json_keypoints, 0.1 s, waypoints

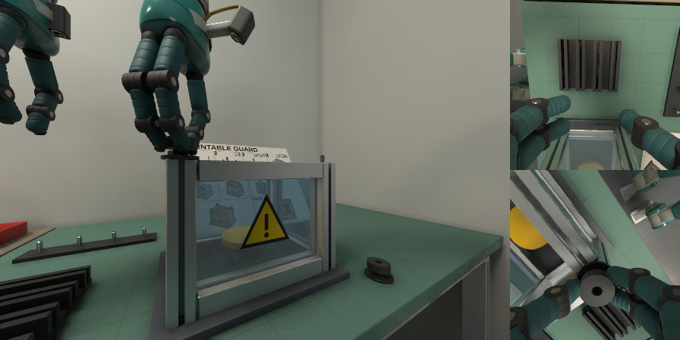R 396 -5 210, 0 0 -100, -91 43 0, 21, tips 0 -20 145, 12 18 146, -12 19 146. L 448 172 237, 0 0 -100, 99 13 0, 43, tips 0 31 145, 12 -30 146, -12 -30 146. Base. Head -17 0. Camera 187 -27 175, 96 -30 0, -30 -96 0
{"right": {"points": [395.6, -4.3, 330.3, 414.8, -13.4, 210.4, 377.3, 4.2, 210.2], "thumb": [0.0, -19.6, 145.1], "index": [11.5, 18.4, 145.9], "middle": [-11.5, 19.4, 146.2]}, "left": {"points": [448.4, 172.1, 356.9, 479.5, 176.0, 236.8, 416.7, 167.5, 237.0], "thumb": [0.0, 30.6, 145.3], "index": [11.5, -29.9, 146.1], "middle": [-11.5, -29.8, 146.3]}, "base": [0.0, 0.0, 0.000], "head": [-0.300, 0.000]}

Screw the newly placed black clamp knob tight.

{"right": {"points": [395.3, -4.0, 330.5, 407.3, -10.9, 210.6, 384.0, 2.2, 210.5], "thumb": [0.0, 5.5, 133.5], "index": [11.5, 0.8, 139.1], "middle": [-11.5, 0.7, 139.0]}, "left": {"points": [448.0, 172.2, 357.1, 478.9, 176.1, 237.0, 416.5, 167.7, 237.2], "thumb": [0.0, 31.3, 145.1], "index": [11.5, -29.2, 146.0], "middle": [-11.5, -29.1, 146.2]}, "base": [-0.1, 0.0, 0.000], "head": [-0.297, 0.000]}
